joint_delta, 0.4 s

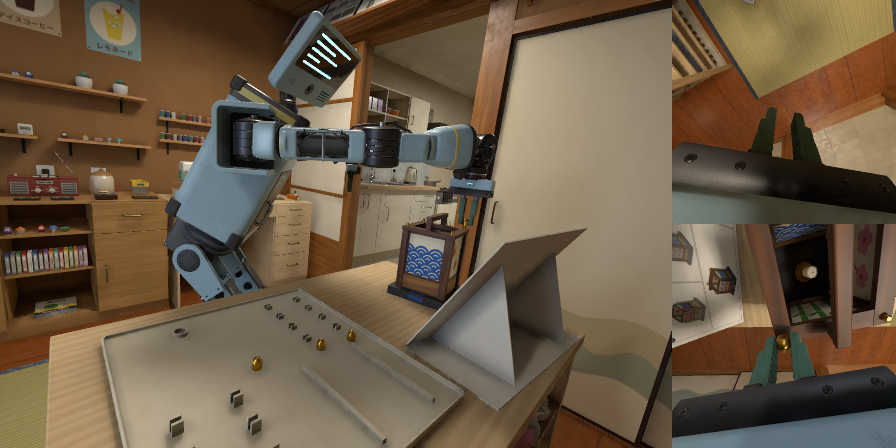R joints 117 19 -82 45 85 -96 -27, 677 -228 230, 0 1 -100, -79 61 0, 17. L joints 108 86 -72 121 94 -98 35, 380 433 239, 0 0 -100, -1 100 0, 20. Torso joints 407. Base. Camera 265 -1092 360, 4 98 -19, 100 -2 9

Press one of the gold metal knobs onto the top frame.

R498504488506507511504483 L503500503500502497500500 T498 B500500500
